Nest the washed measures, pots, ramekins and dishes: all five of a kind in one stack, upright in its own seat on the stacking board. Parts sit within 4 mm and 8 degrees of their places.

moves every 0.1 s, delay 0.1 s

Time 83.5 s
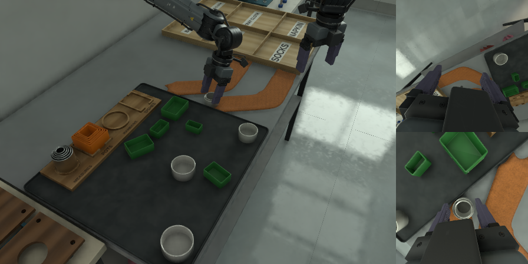C546 R508681468475596484449501586062e447595510 L584635447500600500408500461094e611611528

hold
hold
hold
R500498500
R500490500500500500493
R501480498500499500500
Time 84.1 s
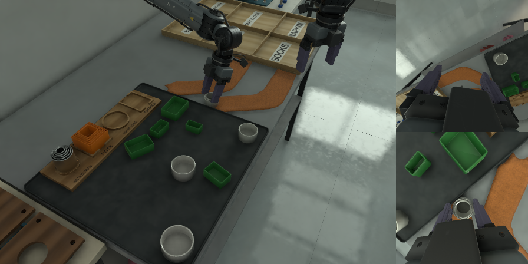C546 R508681468475596484449501586051e446595510 L584635447500600500408500461094e611611528

R508473487499496501500
R516472476499492502500
R523479467498489503500
R526488464498487503500
R527493461497486504500
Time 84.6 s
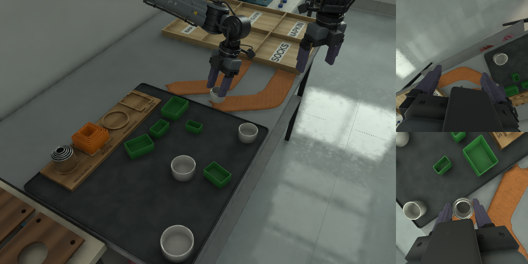C546 R515669459475595479440501580051e447595500 L584635447500600500408500461094e611611528

R528495460497486503500
R527496459497486503500
R526498460497486503500
R524500462497487502500
R521501466497488502500
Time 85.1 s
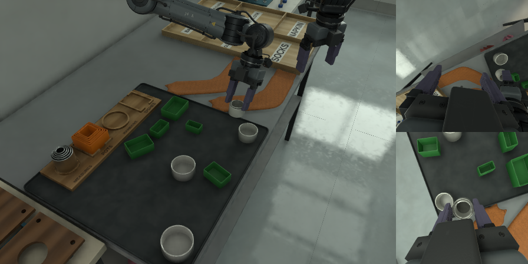C546 R530666437475591467421500561051e460602487 L584635447500600500408500461094e612611528

R516504476497491501500
R511505485498495501500
R506503494
R502501498500499500500
hold
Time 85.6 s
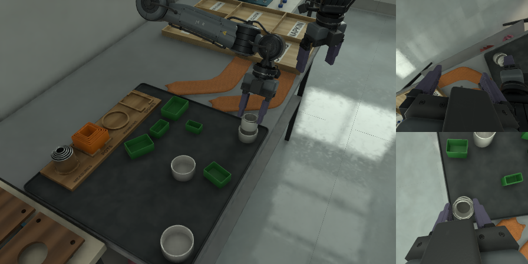C546 R538668425478589461413500549051e467603480 L584635447500600500408500461094e611611528

hold
hold
hold
R500504501
R500507501
R500508500
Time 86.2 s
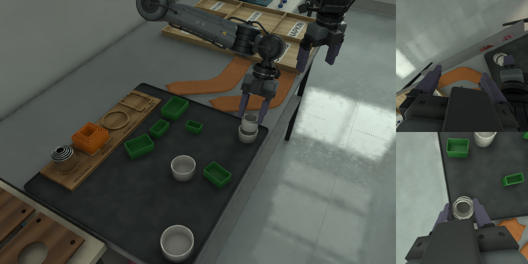C546 R538669425478589461413500549051e467604480 L584635447500600500408500461094e611611528

R500506500
R500504501
R501502502
R501501501501500499500
R500502500502500498500
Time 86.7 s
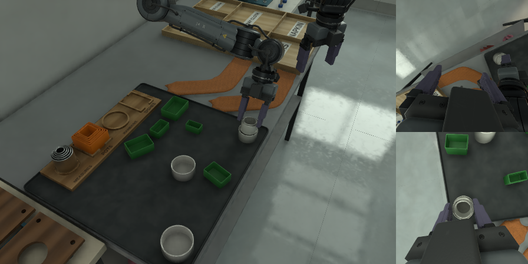C546 R538672425478589461413500549051e468604480 L584635447500600500408500461094e611611528

R499503500503500498500
R499503500504500498500
R500502498504500498500
R500502498504500498500
R499502499503500498500
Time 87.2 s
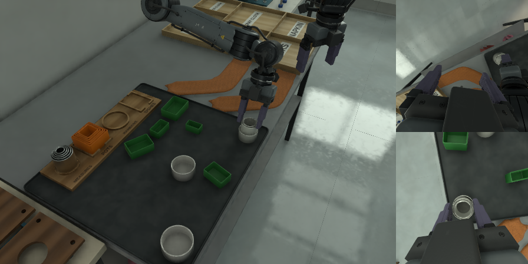C546 R538673425482592466413501549051e470607488 L584635447500600500408500461094e611611528

R498503500503500499500
R499507500
R500510499
R500509499
R500506500500500499500
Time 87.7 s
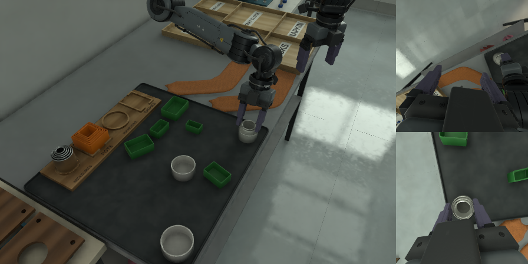C546 R537677425483594470413500549051e473609492 L584635447500600500408500461094e611611528

R500503501
R500501501
hold
hold
R500500500500500500519
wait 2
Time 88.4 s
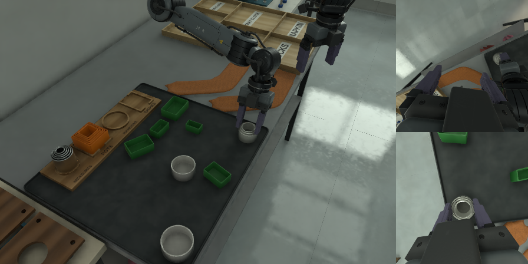C546 R537678425484594470413501549051e473610493 L584635447500600500408500461094e611611528

hold
hold
hold
R500502500
R500505500
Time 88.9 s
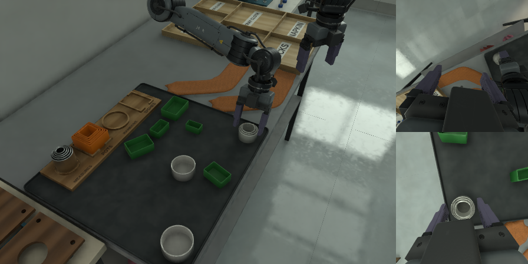C546 R537678425484594470413501549070e473610493 L584635447500600500408500461094e611611528

R501506500499500501500
hold
hold
hold
hold
hold
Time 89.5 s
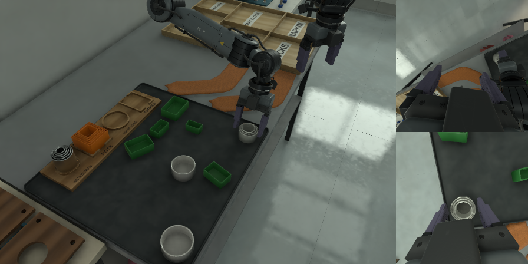C546 R537680425483594470413500549070e473609491 L584635447500600500408500461094e611611528

R500500500500500500483
hold
hold
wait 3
R499498499
R497490498
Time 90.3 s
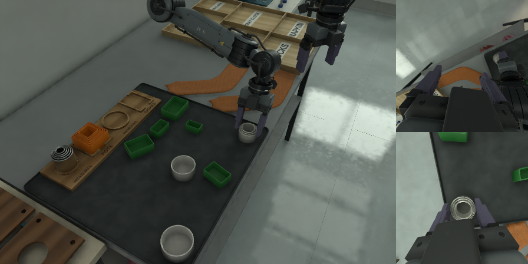C546 R537680425483594470413500549060e473609491 L584635447500600500408500461094e611611528

R492481495500500500492
R479477485499500500500
R466477475498500501500
R459482471498500502500
R458489471498500502500
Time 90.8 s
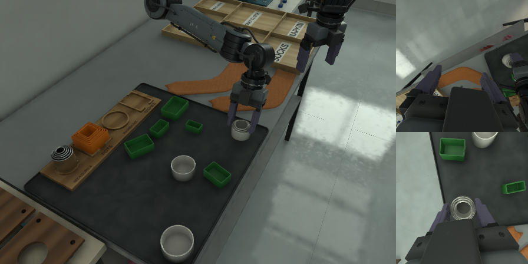C546 R528671418483593468413501549060e470609495 L584635447500600500408500461094e611611528

R457494470497500501500
R455496469497500501500e497499503
R456498469498500502500
R458498468498500502500
R461498471497501501500
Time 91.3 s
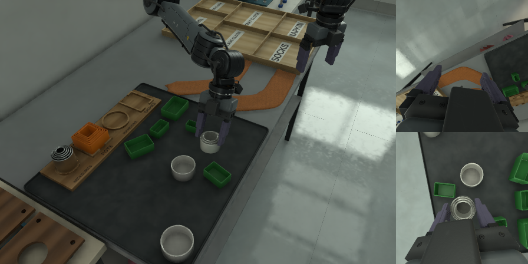C546 R504668401481591465412500548060e469609498 L584635447500600500408500461094e611611528

R464499475
R472502482498500501500
R483504489
R492503496
hold
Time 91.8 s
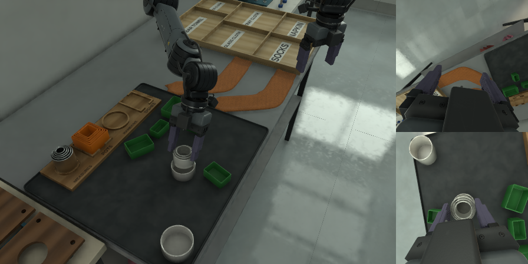C546 R488668389479590462413501549060e469608495 L584635447500600500408500461094e611611528

hold
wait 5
R500499500 L500501500
L500503500
Re500507501 L500506500e500506500
Re501512502 L500509500e500511499
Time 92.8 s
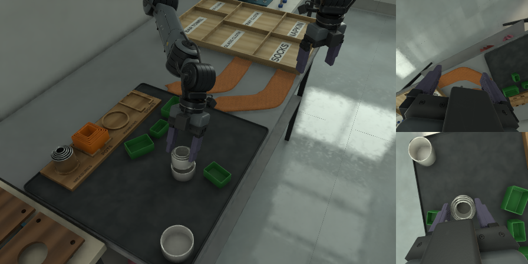C546 R487668389479590461413501549060e469608495 L584636447500600500408500461094e611611528

R500499501e503515502 L500511500e500513499
R500498500e504516502 L500513500e500514500
Re505519502 L500516500e500517500
Re507521502 L500518500e500519500
Re508523501 L500519500e500519500
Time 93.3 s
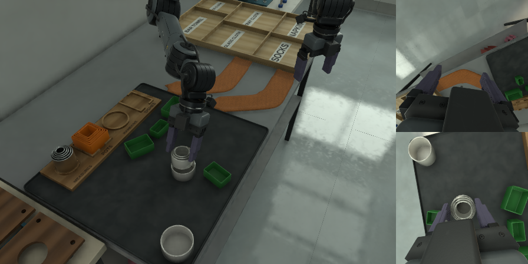C546 R487668389479590461413501549060e470617496 L584644447500600500408500461094e611619528

Re508523500 L500520500e500520500
Re509523500 L500521500e500520500
Re510523499 L500520500e500520500
Re510523499 L500520500e500520500
Re511523498 L500518499e500520499
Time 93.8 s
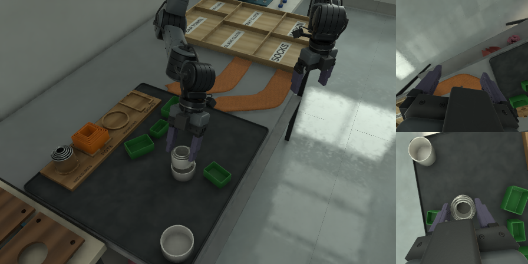C546 R487668389479590461413501549060e475629496 L584655447500600500408500461094e611630528

R500500500e510521498 L500517500e500518499
Re508518498 L500515500e500515500
Re507514497 L500513500e500513500
Re505511498 L500510500e500510500
L500507499e500507500
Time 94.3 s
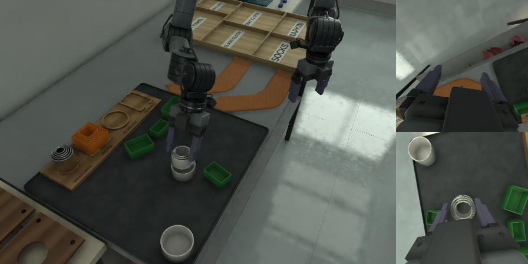C546 R487668389479590461413501549060e480640495 L584664447500600500408500461094e611639528

R500501500 L500504500e500504500
hold
hold
hold
R501504500
R501507499
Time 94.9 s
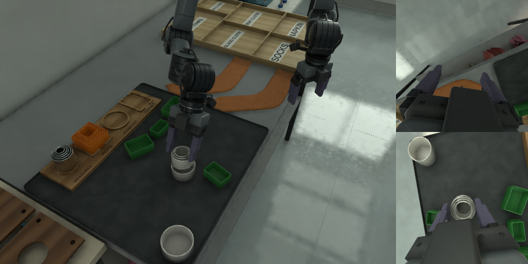C546 R487669389479590461413501549060e481642495 L584665447500600500408500461094e612641528

R501508500
R501506500
R501504501
R501501502
R500501501502500499500
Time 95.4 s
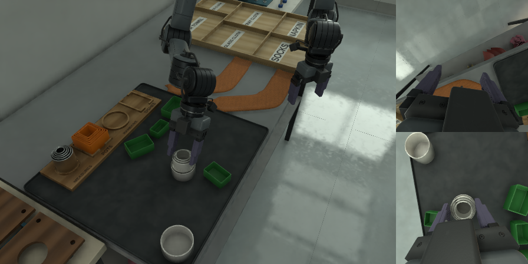C546 R488672389479590461413500549060e479642496 L584665447500600500408500461094e612641528

R499502499505500497500
R500504498506500497500 L500500499
R500506498506500497500
R499510498
R500513498
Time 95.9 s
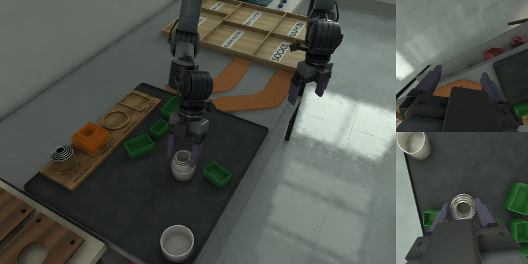C546 R487674389483594469413500549060e488643492 L584665447500600500408500461094e611641528

R500510499
R500505500
R500502500
R500501500
hold
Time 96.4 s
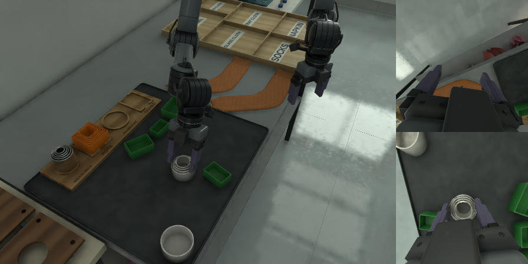C546 R487679389483594470413500549060e486643493 L584665447500600500408500461094e611641528

hold
R499499500500500500518
hold
hold
hold
hold
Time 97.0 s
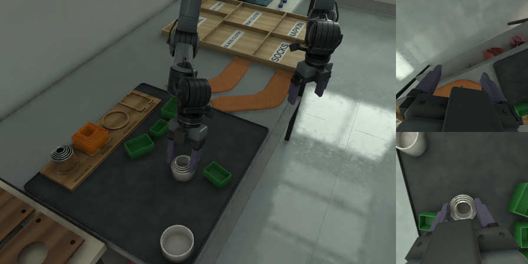C546 R487678389483594470413500549065e486643493 L584665447500600500408500461094e611641528

R500499500
hold
R500501500
R500505501
R501507503
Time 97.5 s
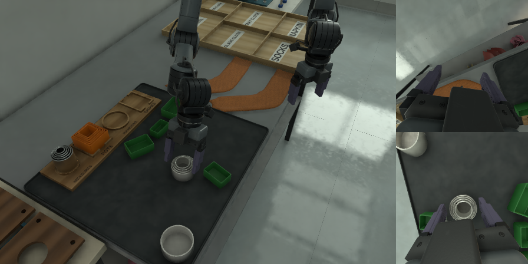C546 R487679389483594470413500549078e486643492 L584665447500600500408500461094e611641528

R501505502
hold
hold
hold
R500500500500500500484
hold
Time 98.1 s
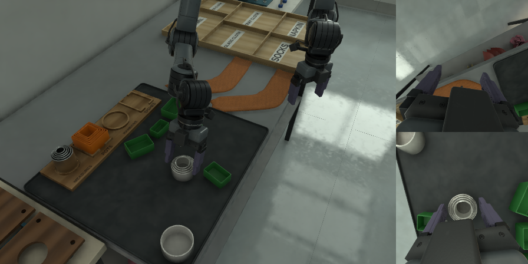C546 R487680389483594470413500549078e485643493 L584665447500600500408500461094e611641528

hold
hold
hold
hold
R500498500
R500490498500500500493
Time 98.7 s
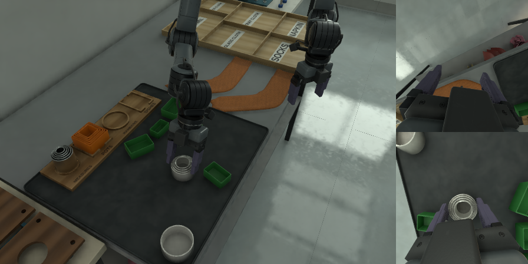C546 R487680389483594470413500549068e485643493 L584665447500600500408500461094e611641528

R500479493500500500504
R501475477499500500500
R501475462498500501500
R499480454
R498487452498500501500
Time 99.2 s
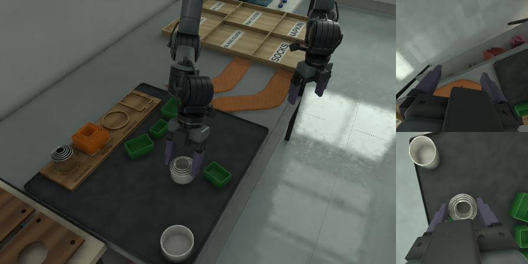C546 R488670377483593468413500549068e488641483 L584665447500600500408500461094e611641528

R499492450497500501500
R499495449497500501500
R499498449498500501500
R500499450498500501500
R500499454497499501500
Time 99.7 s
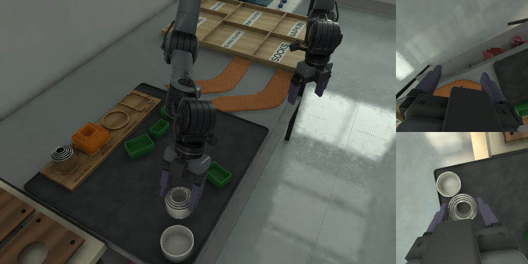C546 R487667350481592466413500549068e485629459 L584665447500600500408500461094e612641528

R500499460497499501500
R499500471498500501500
R499501481
R499502491
hold
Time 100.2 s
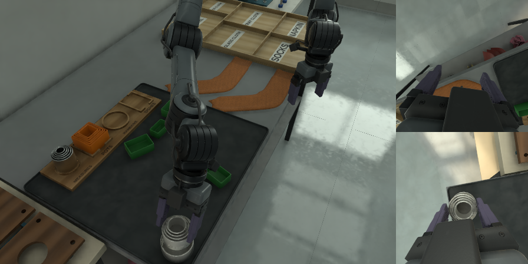C546 R487667333479591463413500549068e488615443 L584665447500600500408500461094e612641528

hold
hold
R501499500
hold
R500502500
R499506499
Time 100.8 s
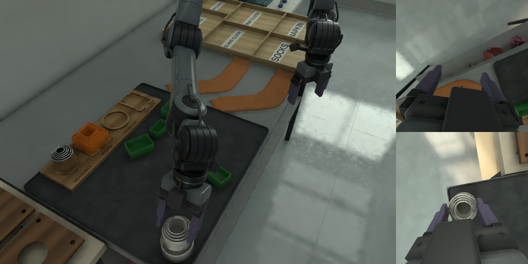C546 R487668333479590463413500549068e488614443 L584665447500600500408500461094e611641528

R499507499
R499507499
R500505500
R501503502
R501502502
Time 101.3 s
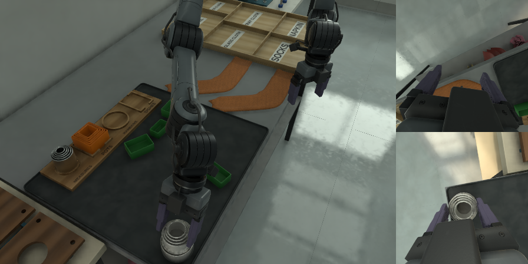C546 R487671333479590463413500549068e488614442 L584665447500600500408500461094e611641528

R499502501502500499500
R499502499503500498500
R499502498504500498500
R499502499504500498500
R499502499503500498500
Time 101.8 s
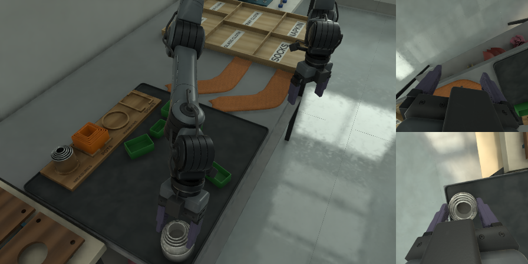C546 R486673333482593467413500549068e489612441 L584665447500600500408500461094e611641528

R499505499502500498500
R499509499
R500510499
R501508499
R501503499
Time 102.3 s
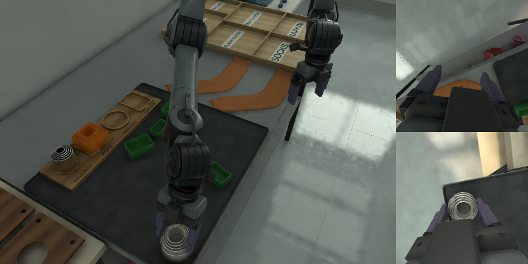C546 R486677333484594470413501549068e491608438 L584665447500600500408500461094e611641528

R500500499
hold
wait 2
R500500500500500500519
hold
hold
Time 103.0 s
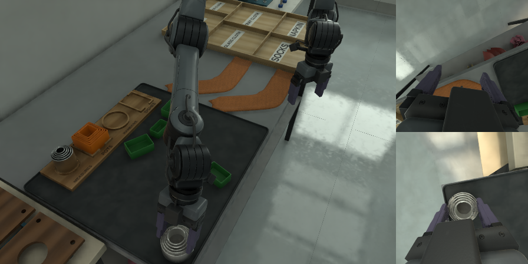C546 R486678332484594470413501549068e492607437 L584665447500600500408500461094e611641528

hold
hold
hold
R499505501
R499512501
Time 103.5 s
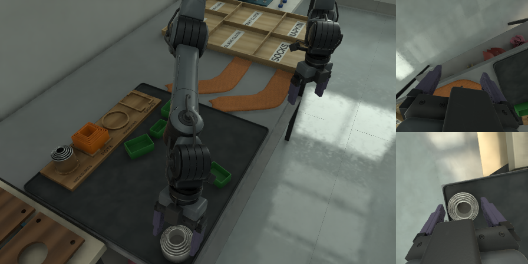C546 R486678332484594470413501549087e492607437 L584665447500600500408500461094e611641528

R499513500
R500507500
hold
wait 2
R500500500500500500483
hold
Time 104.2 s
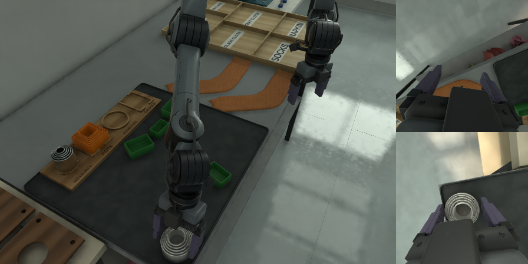C546 R486682332484594470413501549087e493606436 L584665447500600500408500461094e611641528

hold
hold
hold
hold
R500494501500500500492
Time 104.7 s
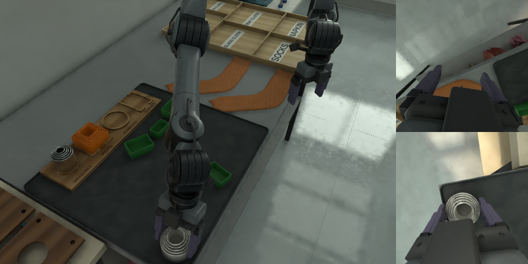C546 R486682332484594470413501549078e493606436 L584665447500600500408500461094e611641528

R499483502500501500500e490506505
R494473509500503500500
R486468521500505500500
R481470533501506500500
R478477540501508500500
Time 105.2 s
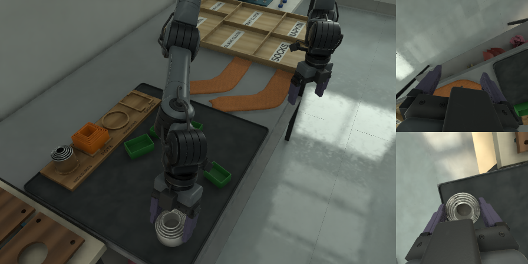C546 R482671339482594470415501553078e486614443 L584665447500600500408500461094e611641528

R477483543500510500500
R476488545500510500500
R476491546500510500500
R474492545501510501500
R474492545501510501500
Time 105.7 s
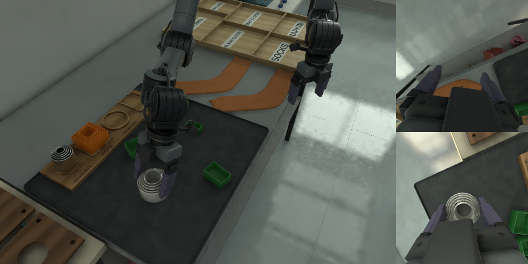C546 R469663363478594474426501567078e483630463 L584665447500600500408500461094e611641528

R475494546500510500500
R475495548500510500500
R475494549501510500500e506513531
R475493548501510500500e508511529
R475494548500510500500e507510530
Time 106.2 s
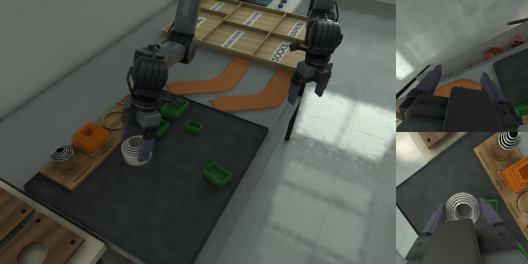C546 R455660389473594479440501580078e484639481 L584665447500600500408500461094e611641528

R475497548500510500500e507509530
R475499548501510501500e507507529
R475500547501511501500
R476501546500510500500
R477506547500510500500
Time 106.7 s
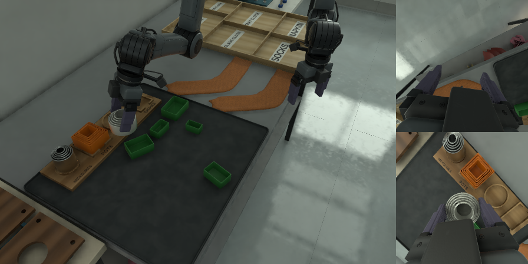C546 R442659415469594485456500590078e488644497 L584665447500600500408500461094e611641528

R476511547500510500500
R476517544500509500500
R479524537501508500500
R485527527501506500500
R492523514
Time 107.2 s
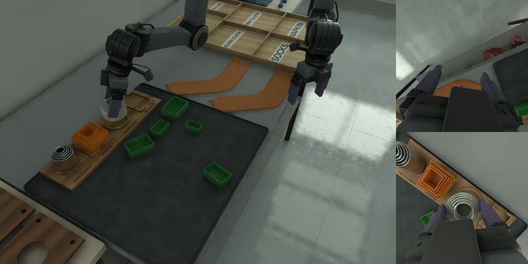C546 R429669438468594490472500596078e493645514 L584665447500600500408500461094e611641528

R498515505
R500506501
hold
R500499499
hold
L500499500
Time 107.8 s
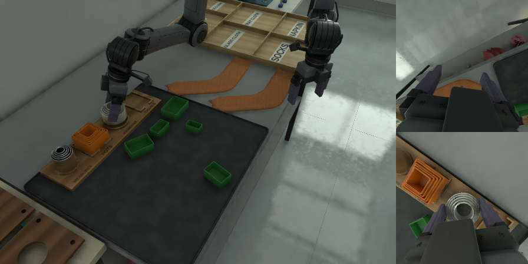C546 R428675441467594491472500596078e492644519 L584665447500600500408500461094e611641528

L500498500
Re498495503 L500495500e500495500
R500500500e497490505 L500492500e500491500
Re496488506 L499491499e500489500
Re495487506 L499490500e500488500
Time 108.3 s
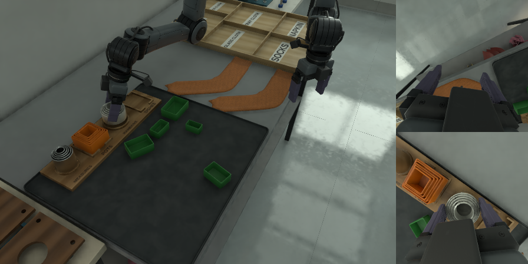C546 R428675441467594491472500596078e492642520 L584662447500600500408500461094e612639528

Re494484507 L500486500e500486500
Re493481508 L500484500e500484500
Re492480508 L500483500e500482500
Re491478507 L500482500e500481500
Re489476507 L500480500e500480500
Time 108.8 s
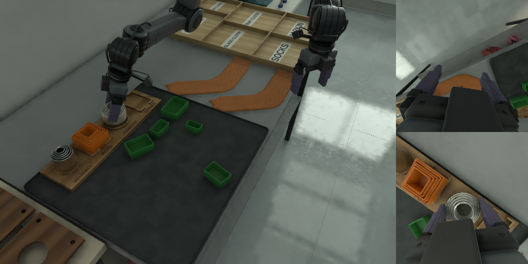C546 R428675441467594491473500596078e488633524 L584654447500600500408500461094e612631528

Re489476507 L499479500e499479500
Re491476507 L499479500e500480500
Re491476506 L500479499e500480500
Re491476505 L501479499e500479500
Re491476504 L500479500e500479500
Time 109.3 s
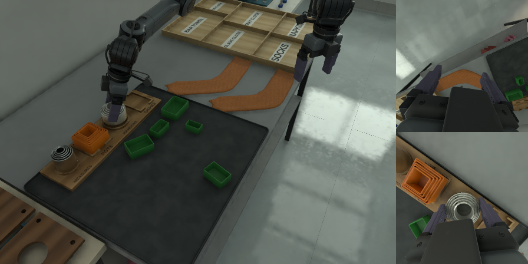C546 R428675441467594491472500596078e482619528 L584642447500600500408500461094e611619528

Re492477502 L499480500e500479500
Re492477501 L500481500e500480500
Re493479501 L500482500e500481500
Re495482500 L500484500e500483500
R500498500e496485499 L500486500e500486500
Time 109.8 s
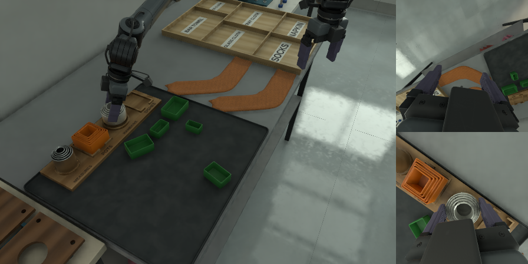C546 R428675441467594491472500596078e477606529 L584631447500600500408500461094e612608528

Re497487499 L500488500e500488500
Re498489499 L499490500e500490500
L499492500e500492500
L500494500e500495500
hold
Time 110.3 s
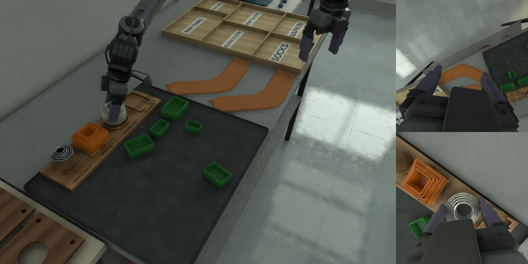C546 R428675441467594491472500596078e475600528 L584626447500600500408500461094e612602528

hold
hold
R499501499
R499504498
R500506499
R501506500
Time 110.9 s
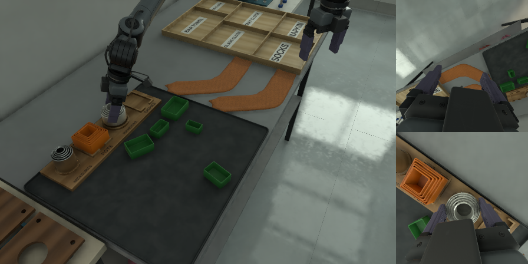C546 R428676440467594491472500596078e475599527 L584625447500600500408500461094e612601528

R501506500
R500504498
R500501498
hold
hold
R500502499500500500514
